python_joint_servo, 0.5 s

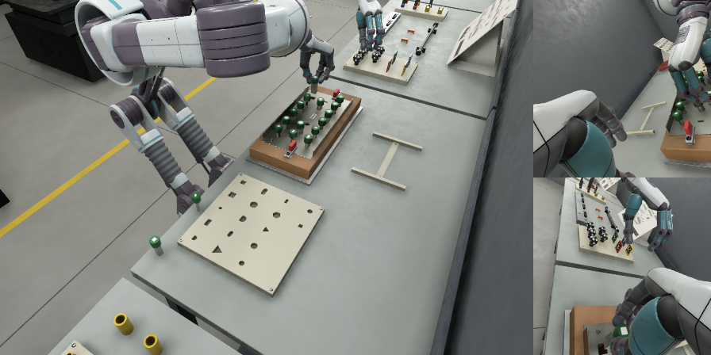R joints 139 9 -101 127 62 -55 72, 442 262 973, 1 2 -100, 50 86 2, 13, tips 23 40 153, 34 75 154, 9 73 154. L joints 148 111 -107 119 -54 53 133, 523 485 1029, 29 -29 -91, -64 65 -41, 50, tips 21 -23 154, 30 -93 154, 6 -93 154. Torso joints 372. Base. Camera 925 -699 1567, -41 57 -71, 82 58 0
right.servo_j([2.433, 0.163, -1.763, 2.212, 1.079, -0.968, 1.248])
right.gripper.move(0.013)
right.move_thumb(0.023, 0.040, 0.153)
right.move_index(0.034, 0.075, 0.154)
right.move_middle(0.009, 0.073, 0.154)
left.servo_j([2.574, 1.931, -1.866, 2.073, -0.942, 0.923, 2.323])
left.gripper.move(0.050)
left.move_thumb(0.021, -0.023, 0.154)
left.move_index(0.030, -0.093, 0.154)
left.move_middle(0.006, -0.093, 0.154)
torso.move(0.372)
base.move(0.000, 0.000, 0.000)

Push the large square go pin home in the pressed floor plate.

right.servo_j([2.413, 0.162, -1.781, 2.216, 1.036, -0.965, 1.265])
right.gripper.move(0.000)
right.move_thumb(0.023, 0.056, 0.148)
right.move_index(0.032, 0.067, 0.152)
right.move_middle(0.008, 0.065, 0.150)
left.servo_j([2.574, 1.932, -1.868, 2.074, -0.942, 0.922, 2.322])
left.gripper.move(0.049)
